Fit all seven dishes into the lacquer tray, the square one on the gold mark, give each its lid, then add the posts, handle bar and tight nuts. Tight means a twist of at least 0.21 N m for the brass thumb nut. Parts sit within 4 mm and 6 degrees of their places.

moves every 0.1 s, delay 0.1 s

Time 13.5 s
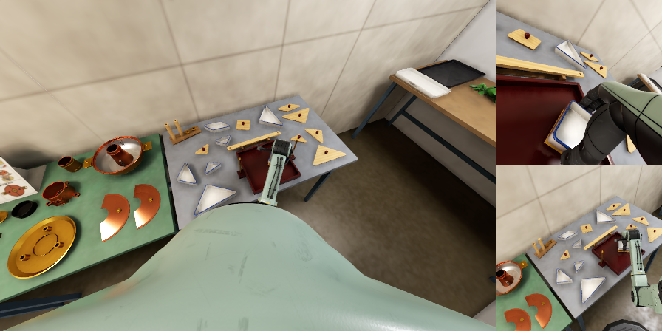C557 R543690386500600500536500593084t520504649i528608650m505607650r481636640e510656277

R501506501
R500505501500499500500
hold
hold
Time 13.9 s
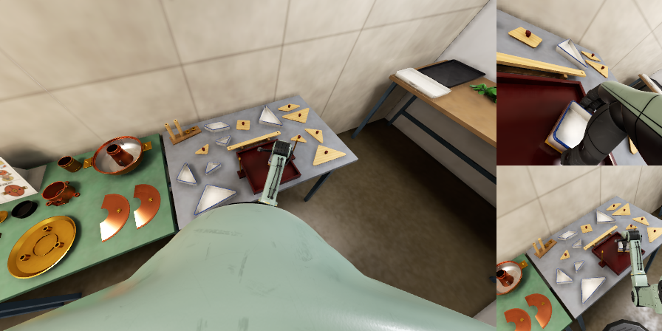C557 R543693386500600500535500594084t520504649i528608650m505608650r481636640e510656277

hold
Rr501508497
Rr500509496
Rr500509496
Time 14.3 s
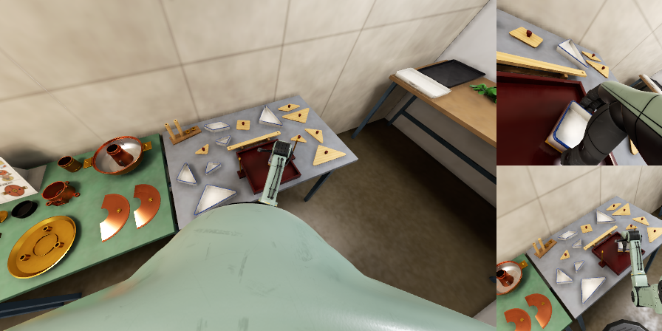C557 R543693386500600500534500594084t520504649i528608650m505608650r481641638e510656277

Rr499508496
Rr499508495
Rr499508495
Rr499506497
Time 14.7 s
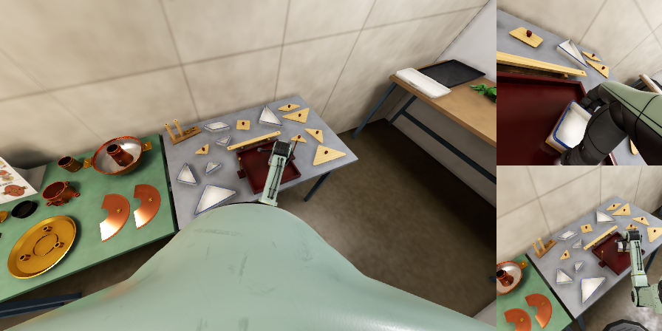C557 R543693386500600500534500594084t519504649i528608650m505608650r480651632e510656277

hold
hold
R500501500
R500503500
R500504500
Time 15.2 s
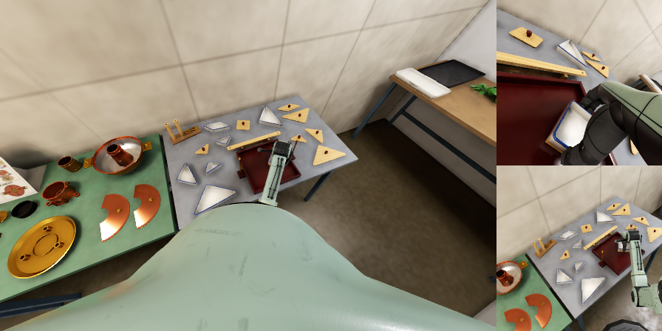C557 R543693386500600500534500594084t520505649i528608650m505608651r479656630e510656277

R500504500
R500504500
R500503500
hold
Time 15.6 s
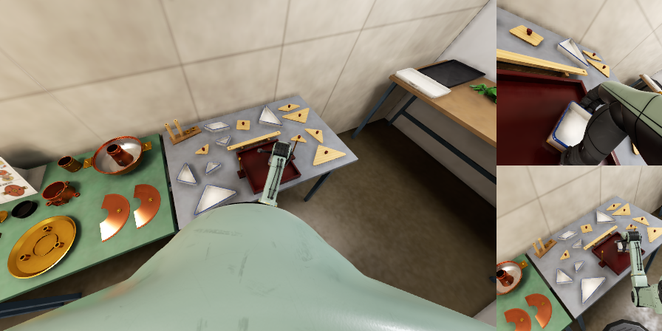C557 R543695386500600500534500594084t520505649i528608650m505608650r479656630e510656277

hold
R499502499
R498501499500501500500
hold
R499501499
